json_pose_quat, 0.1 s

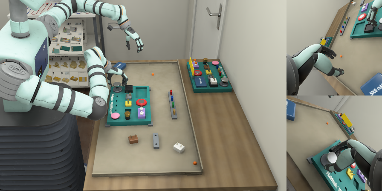R 403 129 868, -1 3 -100, 97 26 0, 47, tips 13 10 104, 18 69 105, 3 69 105. L 485 342 946, 0 0 -100, -85 53 0, 47, tips 12 -9 104, 18 -69 105, 3 -69 105. Base. Camera 513 -1069 1670, 1 81 -59, 100 -2 -1
{"right": {"position": [0.403, 0.129, 0.868], "rotation": [0.012, -0.608, -0.794, -0.008], "gripper": 0.047, "thumb": [0.013, 0.010, 0.104], "index": [0.018, 0.069, 0.105], "middle": [0.003, 0.069, 0.105]}, "left": {"position": [0.485, 0.342, 0.946], "rotation": [0.002, -0.486, 0.874, 0.000], "gripper": 0.047, "thumb": [0.012, -0.009, 0.104], "index": [0.018, -0.069, 0.105], "middle": [0.003, -0.069, 0.105]}, "base": [0.000, 0.000, 0.000]}

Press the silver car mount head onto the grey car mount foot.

{"right": {"position": [0.403, 0.129, 0.870], "gripper": 0.046, "thumb": [0.013, 0.009, 0.104]}, "left": {"position": [0.485, 0.342, 0.945], "gripper": 0.048}}
